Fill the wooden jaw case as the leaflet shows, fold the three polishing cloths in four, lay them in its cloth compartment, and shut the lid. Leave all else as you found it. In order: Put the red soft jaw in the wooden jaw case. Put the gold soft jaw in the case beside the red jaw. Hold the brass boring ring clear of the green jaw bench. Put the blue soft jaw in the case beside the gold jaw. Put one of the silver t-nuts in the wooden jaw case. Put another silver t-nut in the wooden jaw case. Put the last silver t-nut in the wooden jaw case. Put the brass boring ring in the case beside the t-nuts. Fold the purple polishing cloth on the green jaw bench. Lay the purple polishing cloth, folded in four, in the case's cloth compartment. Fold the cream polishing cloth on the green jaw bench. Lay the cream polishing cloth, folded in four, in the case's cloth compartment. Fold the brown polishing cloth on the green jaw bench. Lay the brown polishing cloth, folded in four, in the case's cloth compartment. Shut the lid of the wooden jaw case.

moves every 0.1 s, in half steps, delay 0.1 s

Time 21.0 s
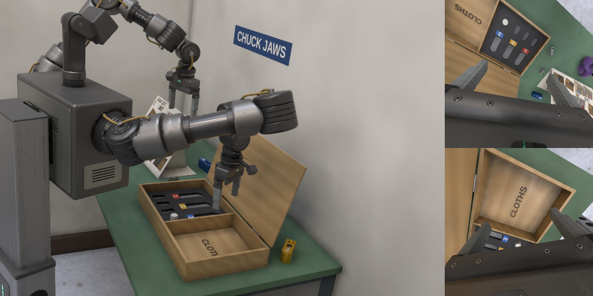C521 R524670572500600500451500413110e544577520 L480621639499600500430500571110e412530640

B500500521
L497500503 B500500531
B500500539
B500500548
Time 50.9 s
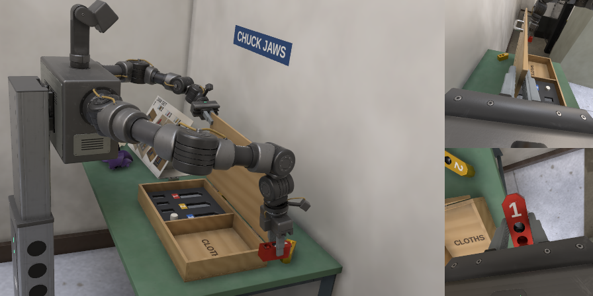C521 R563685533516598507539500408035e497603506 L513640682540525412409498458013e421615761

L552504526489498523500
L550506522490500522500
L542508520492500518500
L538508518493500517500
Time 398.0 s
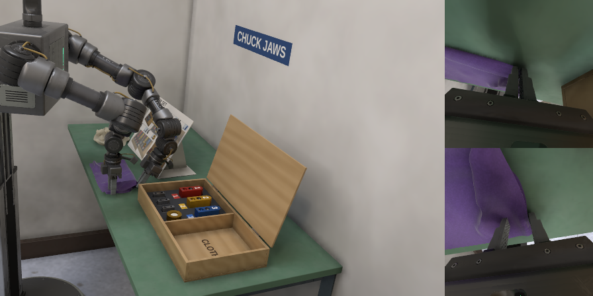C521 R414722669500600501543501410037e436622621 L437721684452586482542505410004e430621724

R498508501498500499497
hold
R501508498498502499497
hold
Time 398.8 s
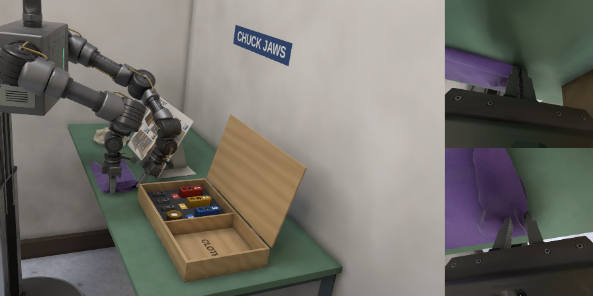C521 R414722670500600501543501410025e436623621 L437721684452586482542505410004e430621724

R498510501498502499497
R497510503
R497510503498500499497
R497510503
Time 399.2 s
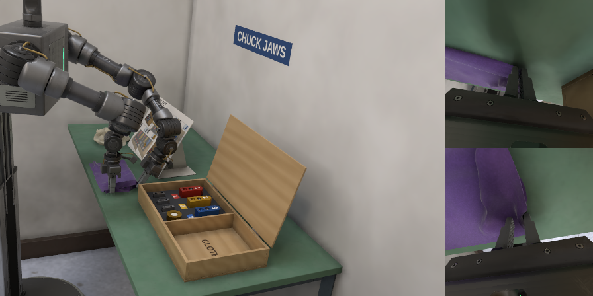C521 R413722671500600501542501409019e436623622 L437721684452586482542505410004e430621724

R497510503498500499497
R496510505
R496510505498500499497
R496510505
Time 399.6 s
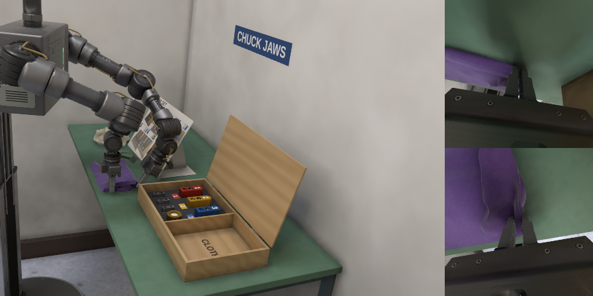C521 R413722671500600500542500409013e435623623 L437721684452586482542505410004e430621724

R497510503498500499497
hold
hold
hold
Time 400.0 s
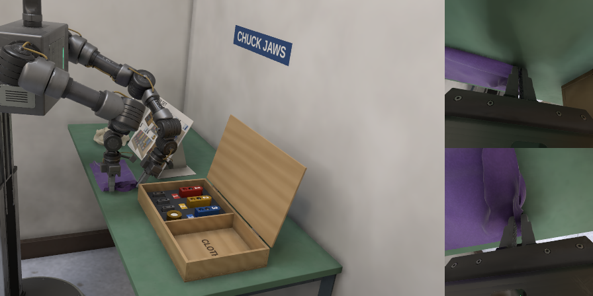C521 R413722672500600499542499409010e435623625 L437721684452586482542505410004e430621724

R498510501500500500495
R498510501500500500495
hold
hold
hold
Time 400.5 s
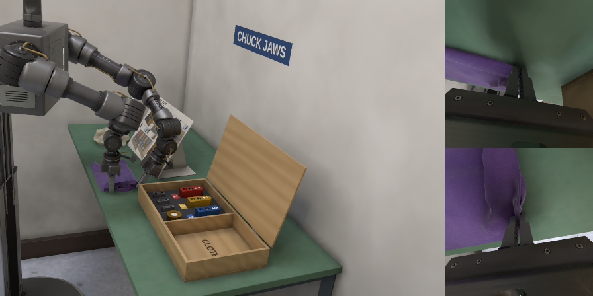C521 R413722672500600499543499409005e435623625 L437721684452586482542505410004e430621724

R498510499
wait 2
R498508499
R498506499 L501496502
R496502501501502498490 L501492502499500498500
R496498501 L503488503499500496500
R495490503502500499500 L503488505500500494500
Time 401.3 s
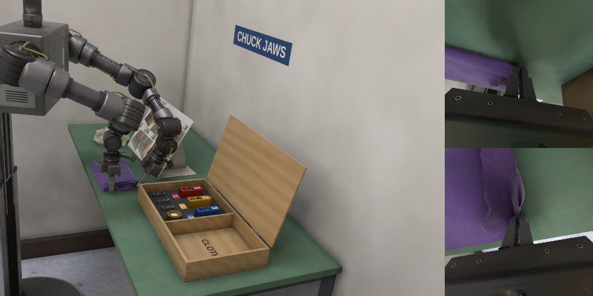C521 R412722672501600500542499409004e435623625 L438720684453586482542504410004e430620725

R498484501 L503484505500500494500
R498480501501500498500 L503482505500500494500
R496482501501500498500 L503480503500500494500
R496482501501500496500 L503482505500500494500
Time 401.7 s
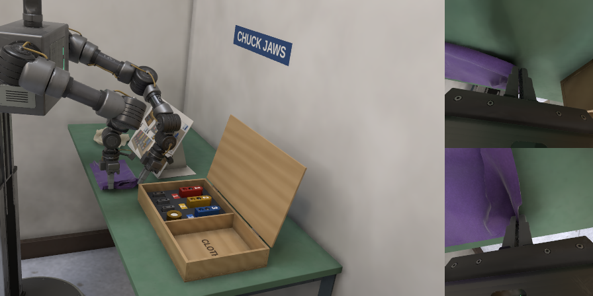C521 R412719673502600501542500409003e436621625 L438716685457588482542502409004e431617731

R496482501 L504482507500500494500
R498480501 L505482506500500494500
R497482503502500499500 L505482506500500494500
R498484501 L503484503
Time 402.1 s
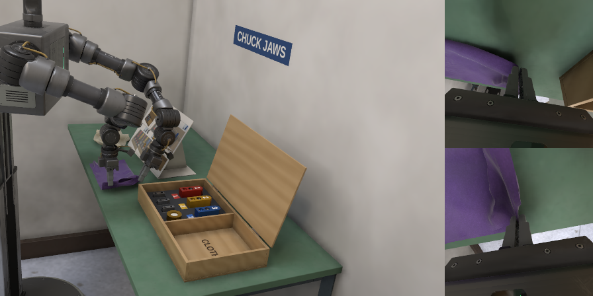C521 R411715673504600502542500409003e437619625 L439713686461590482543501410004e432615736

R496488499 L501488502501500496500
R496490499 L501492502
R498494499 L501494502501500498500
R498496501500500500500
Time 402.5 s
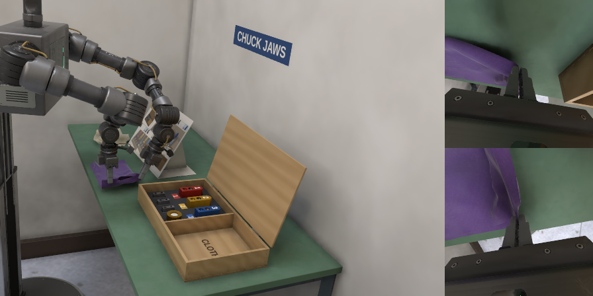C521 R411713673504600503542501409003e437618625 L439712686462591483543500410004e432613738

hold
R498500499
hold
hold
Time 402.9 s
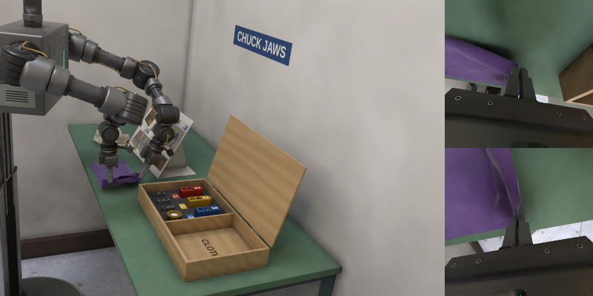C521 R411713673505600503542500409003e437618625 L439711687462591482543500410004e432613738

R498496501500500500500 L499494504501500498500
R496492505 L498490508
R494482513 L498482514499500498500
R493476517502500499500 L497476518499500498500
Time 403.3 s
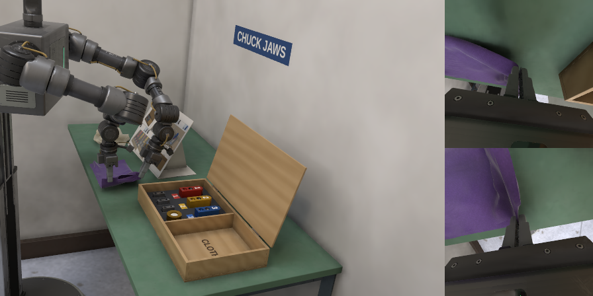C521 R411712674505600503542501409003e437618625 L439710687463591483543500410004e432613739

R491466522 L495466524497500495500
R491462524504500499500 L492460525
R490458526504500499500 L491458529499500496500
R489458528 L491458529500500494500
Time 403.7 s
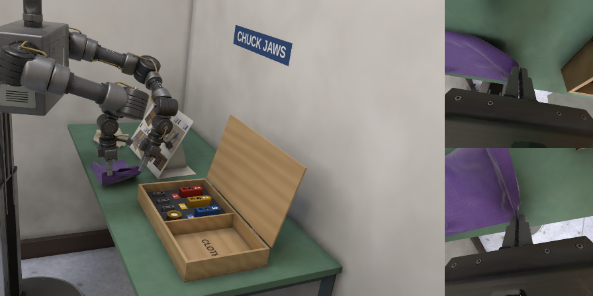C521 R409705678506600506542503409003e437613629 L437703692465592481543498410004e431608749

R489458528502500499500e500462529 L491458529498500493500
R489458528502500499500e498452535 L491458529
R489458528505500497500e498444535 L491458529497500495500
R489458528504500499500e498452529 L491458529
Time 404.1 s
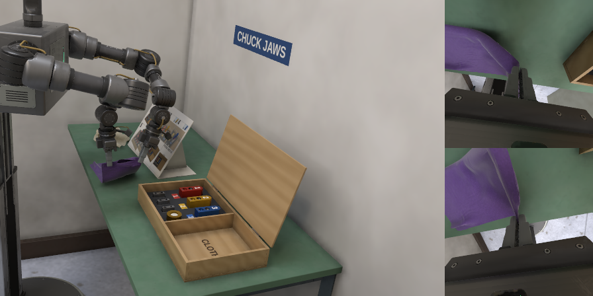C521 R408698683507599507542504409003e437608633 L436697697468593481542496410004e430604756

R490456526504500499500e497462522 L492456527499500496500
R492456525504500499500e496466520 L494454525499500496500
R495454524504500499500e497466516 L497452524497500495500
R499452523504500499500e502462509 L501450523497500495500
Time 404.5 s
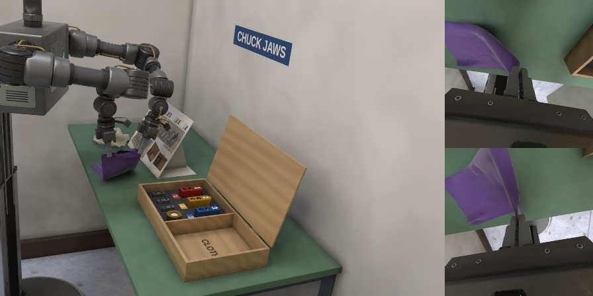C521 R406690688508599510542506410003e437600638 L434689702472594480542493410004e428599763

R502448520504500499500e498448512 L504446520497500495500
R506444516505500497500e502434509 L507444517499500496500
R508442515505500497500e503432505 L510442516499500496500e489452522
R510440516504500499500 L510440516499500496500
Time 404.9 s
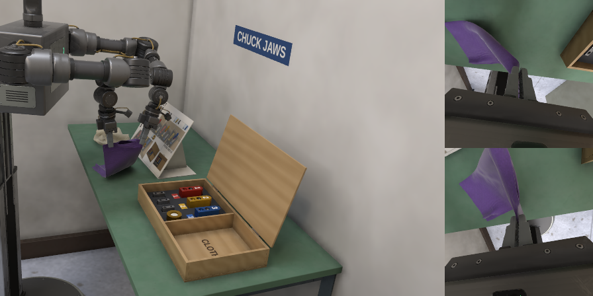C521 R407678692510599514542509410003e437587640 L435678706475594478542491410004e425590771

R512440516504500499500 L512438516498500493500
R512440516504500499500 L512440516
R512442516507502498500 L511440518497500495500
R510442516 L510442516497500495500
